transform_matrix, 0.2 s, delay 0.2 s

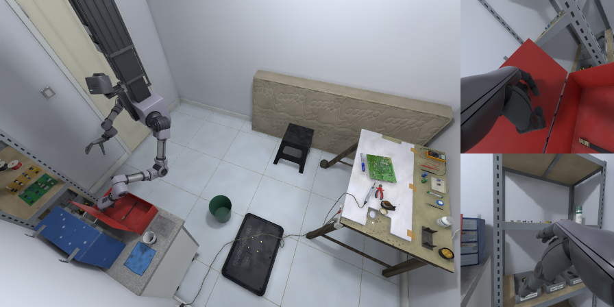R 458 -281 195, 67 47 -58, 74 -35 58, 96, tips 15 -12 123, 26 105 124, 5 106 125, -16 106 122, -40 102 103. L 632 253 209, 33 -8 -94, -79 51 -33, 11, tips 16 -28 108, 22 -65 110, 5 -44 75, -11 -40 66, -27 -38 60. Base. Camera 420 1265 1419, -42 -44 -80, -65 75 -7
right matrix: -0.069 0.739 0.670 0.458 0.812 -0.348 0.468 -0.281 0.579 0.577 -0.576 0.195; gripper: 0.096; thumb: 0.015 -0.012 0.123; index: 0.026 0.105 0.124; middle: 0.005 0.106 0.125; ring: -0.016 0.106 0.122; little: -0.040 0.102 0.103
left matrix: -0.510 -0.793 0.333 0.632 -0.854 0.514 -0.083 0.253 -0.105 -0.326 -0.939 0.209; gripper: 0.011; thumb: 0.016 -0.028 0.108; index: 0.022 -0.065 0.110; middle: 0.005 -0.044 0.075; ring: -0.011 -0.040 0.066; little: -0.027 -0.038 0.060
base: 0.000 0.000 0.000

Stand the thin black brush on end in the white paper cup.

right matrix: -0.069 0.739 0.671 0.458 0.812 -0.348 0.468 -0.281 0.579 0.577 -0.576 0.195
left matrix: -0.727 -0.647 0.233 0.613 -0.672 0.739 -0.044 0.252 -0.144 -0.188 -0.972 0.151; thumb: 0.016 -0.027 0.108; middle: 0.005 -0.043 0.075; ring: -0.011 -0.039 0.066
